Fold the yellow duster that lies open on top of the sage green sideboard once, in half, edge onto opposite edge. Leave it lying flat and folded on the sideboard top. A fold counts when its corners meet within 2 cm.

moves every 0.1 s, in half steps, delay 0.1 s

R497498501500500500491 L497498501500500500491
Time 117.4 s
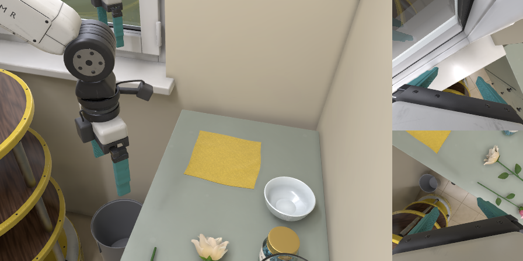C540 R462628375500600500555500416110e389510370 L438622512500600500555500416110e362511500

R509500510501504498500 L505502491501504498500
R529504525501510496481 L520506475500510494481
R549508541500514494500 L535510457502514490500
R566510554500516494472 L546514444502516490491
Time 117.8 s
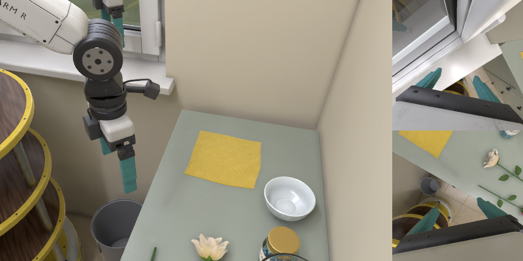C540 R469629380502600500549499413092e393513369 L443623507504600500549498413091e364511499

R575512562501516492500 L552516438502516490500
R580514566501516492491e570538502 L557518436502516488491
R580514566501516492500e573540505 L557518436502518488500
R580516566501518492490e573540516 L559518436502518488490
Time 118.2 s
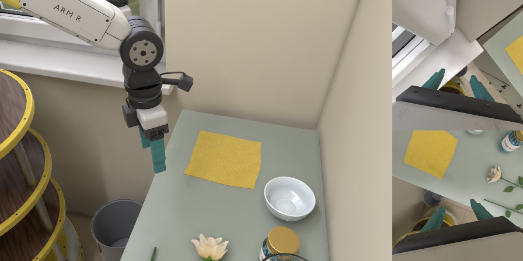C540 R484632392506600501539498408073e404518370 L454627495510599501539497408073e369514495

R580516567501518492500e572542524 L561520439500516487500
R580516565501516492491 L562520442500516489491
R579518563501516492500 L563522444502516490500
R579520565501516492491 L565522445502518488491
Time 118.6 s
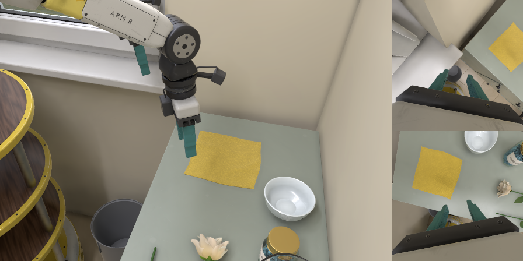C540 R502636406511599500526497404054e420527374 L468631481518598500527495404054e378519491

R579520563502518490500 L565524449502518488500
R581520564502518490490 L567526450501518485490
R581522564502518490500e563560550 L568530453501518485500
R579526565502520490491e559564554 L570530453503520486491
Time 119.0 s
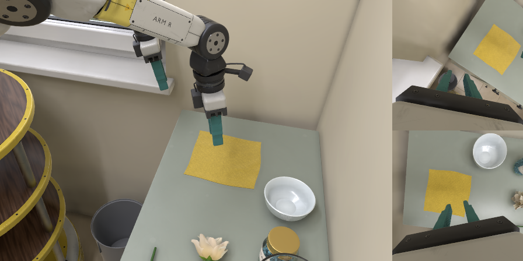C540 R521641421517599499513497401035e434537385 L483638470527596498513495401035e388528485

R578530560502522490500 L570534455503522486500
R578532560502524488500 L569538457502522484500
R575536557500526487500 L568544461502526482500
R569542555501528485500 L565550462502528482500
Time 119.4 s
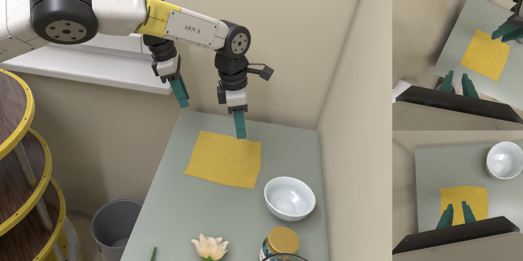C540 R538649434523597497495498400026e446551398 L500646460536593495496497400026e397539481

R556544544500526487500 L554552469502526482500
R540540530502520490500 L537548480502522484500
R524534517501512492500 L521540489502514490500
R512530509 L512536496
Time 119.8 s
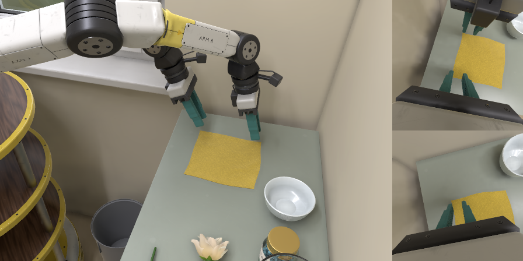C540 R550658443529596493478500402026e452565412 L510657454545589490477500403026e405552480

R506520502 L503526499
R500508500
hold
hold
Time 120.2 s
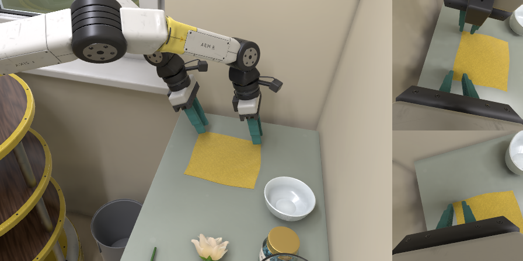C540 R551662444530595493477500403026e454569415 L512662454545589489477500403026e407556480

hold
R496498501
hold
L496496501
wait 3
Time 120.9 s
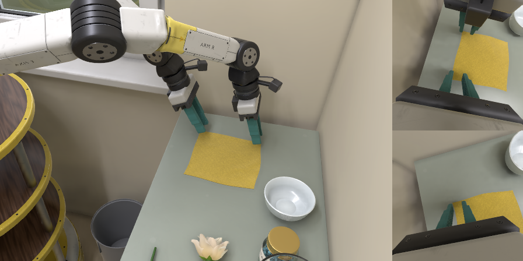C540 R551662444530595493477500403026e453569415 L512662454545588489477500403026e407556480

R499508497500502500500 L499510497498500499500
R502518494 L502522494
R501520496501502498500 L501522496
R499514497 L498514499
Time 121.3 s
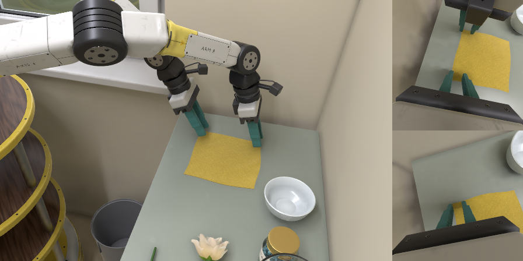C540 R552665443530595492476500403026e454571415 L512665453545588489477499403026e408558480

R496508499 L496510501
R496506501500500500500 L497508501
hold
hold
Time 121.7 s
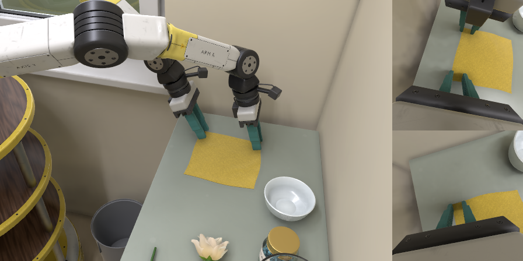C540 R552667443530595493476500403026e454572415 L512667453546588489477500403026e408560480

R497502501500500500496 L497502501500500500496
Re505518498
R496502501
hold
hold
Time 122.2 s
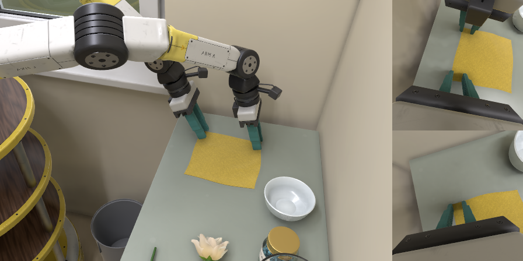C540 R552667443530595493476500403026e454573414 L512667453546588489477500403026e408560480

R496502499500500500496 L496502499500500500496
hold
R496502499500500500496 L496502501500500500496
hold
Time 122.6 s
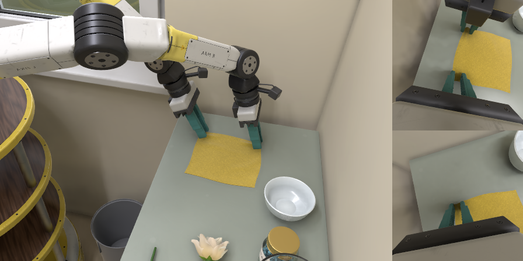C540 R552667443531595493476501403018e454573414 L512667453546588489477500403018e408560479

R496502501499500502496 L496502501500500500496
hold
R496502501500500500497 L496502501500502500497
hold
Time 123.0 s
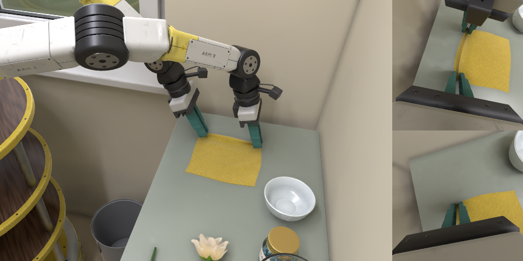C540 R552667443530595493476500403010e455573414 L512667453546588489477500403010e408560479

R496502499500500500497 L496502501500500500497
hold
hold
hold
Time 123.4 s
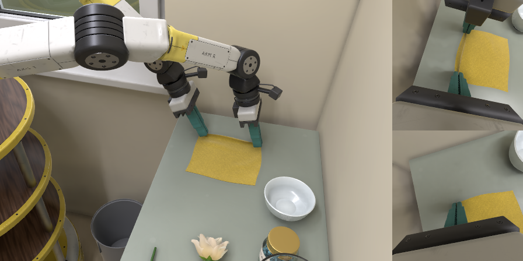C540 R552667443530595493476501403002e455573414 L512667453546588488476500403002e408560480

hold
R494486498500500500506 L496488499502500501506
R494470494 L496472494
R492452482 L494452483500500500500
R488444470 L489446471
R483450453 L486448452
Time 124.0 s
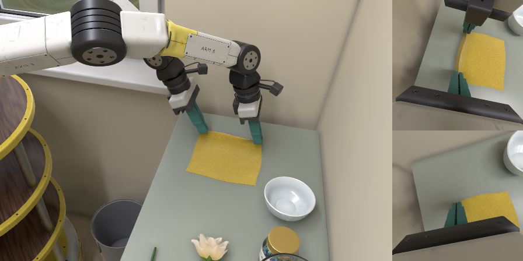C540 R551662441530595493476500403002e453568412 L512662451546588489476500403002e407556478

R480460439 L483460436
R478476432 L482476427
R477494430 L480496427501500503500
R479516430 L482516432
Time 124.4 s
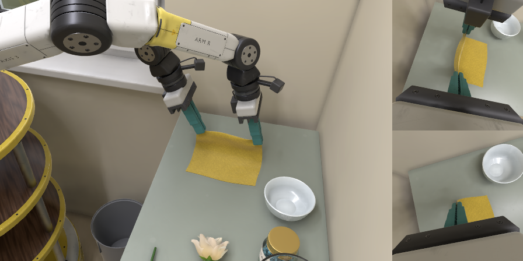C540 R548654429530595493476501403002e450558402 L509653438546588489476500403002e404550470

R480530437 L483530441
R484538456498500499500 L488538457
R490536475e506522483 L491538473
R493532489 L494534487
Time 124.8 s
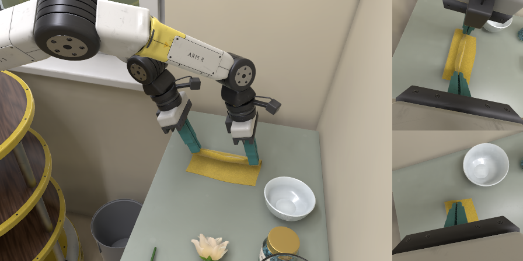C540 R544660416530595493476500403002e448557394 L506659425545589489476500403002e404554461

R496524494 L496524494
R496510499 L496512499
hold
hold
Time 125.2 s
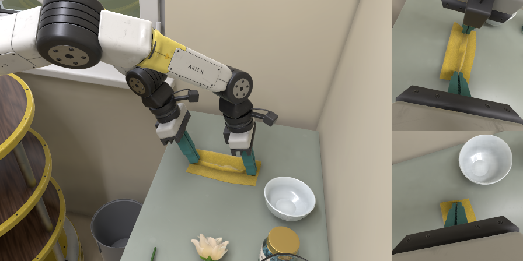C540 R544665414530595492476500403002e449559393 L506665423545589489476500403002e406557458

R498498499
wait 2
R496496501
hold
R496496501 L496498499
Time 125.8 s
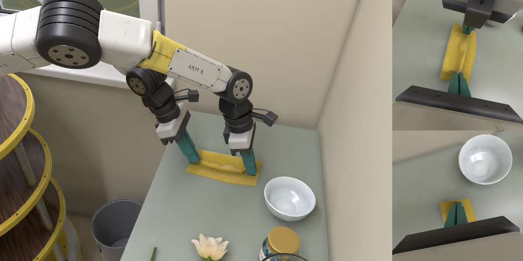C540 R544665414530595492476500403002e449559393 L506665423545589489476500403002e406557458

hold
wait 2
R497496501500500500530 L497498501500500500530
hold
hold
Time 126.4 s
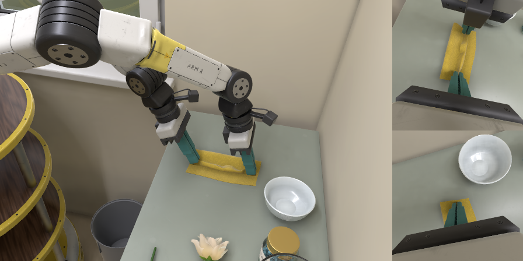C540 R543665414530595492476500403002e448559393 L506665423545589489476500403002e406557458

hold
hold
hold
hold
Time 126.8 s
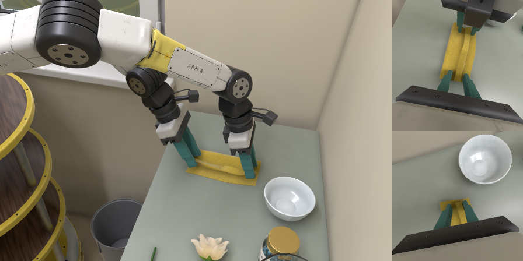C540 R543665414530595492476500403032e448559393 L506665423545589489476500403032e406557458

hold
R496500494 L496498494
R495502485 L495498485
R492502476 L492498476
R489500471 L489500471
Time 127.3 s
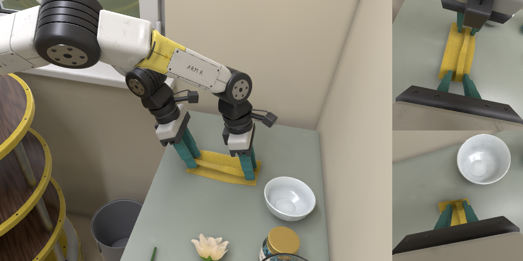C540 R543666412530595492476500403032e448559392 L506665422545589489476500403032e405557457

R488498468 L488500468
R489498466 L488498468
R490498469 L489498471
R490498475 L490498475
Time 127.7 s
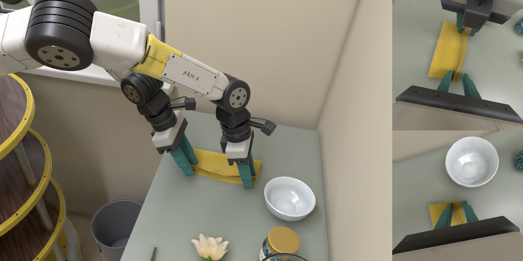C540 R541666405530595492476500403032e447558388 L504665415545589489476500403032e404558452

R491500484 L492502482
R495504492 L495504492
R497496497 L496498499
R497480501 L497480501
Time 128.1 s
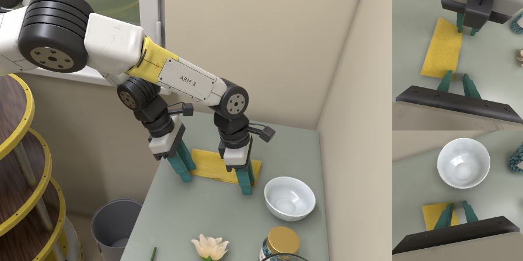C540 R540667401530595492476500403032e446557385 L503666411545589489476500403032e404559449

R496454505 L494454504
R495428509 L493428508
R496408516 L495410515
R498402523e485468507 L496404524
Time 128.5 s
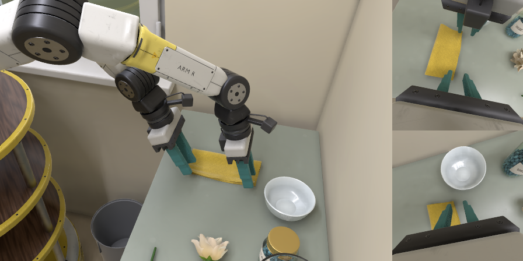C540 R540658402530595492476500403032e443552386 L502657411545589489476500403032e402552451

R497412525e489476507 L497412526
R499432521 L496432522
R498456516 L497458514
R497482508 L497482508
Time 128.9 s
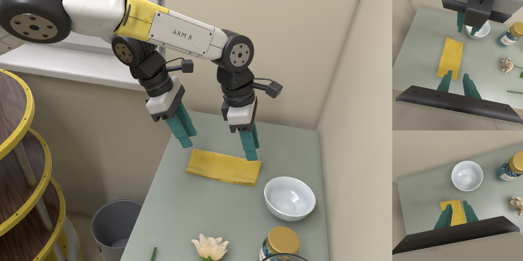C540 R540639407530595492476500403032e440544387 L502639416545589489476500403032e397542457

hold
hold
L497498501
hold
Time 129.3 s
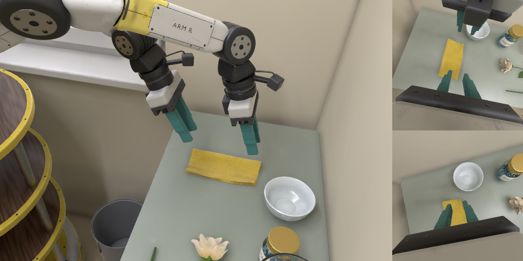C540 R540637408530595492476500403032e439544388 L502637417545589489476500403032e397541458

hold
hold
hold
hold
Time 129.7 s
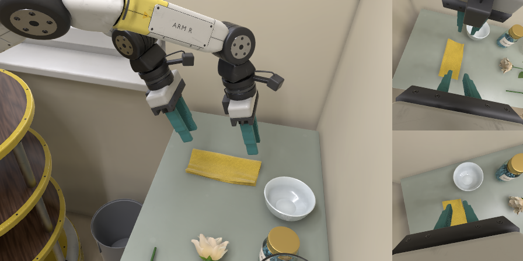C540 R540637408530595492476500403032e439544388 L502637417545589489476500403032e397541458

hold
hold
hold
hold
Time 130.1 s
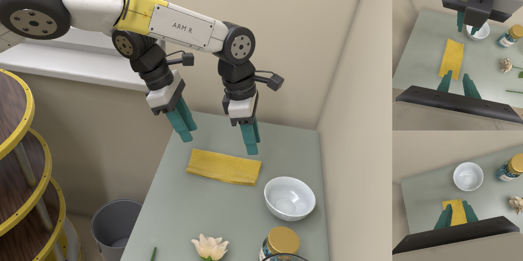C540 R540637408530595492476500403032e439544388 L502637417545589489476500403032e397541458

done
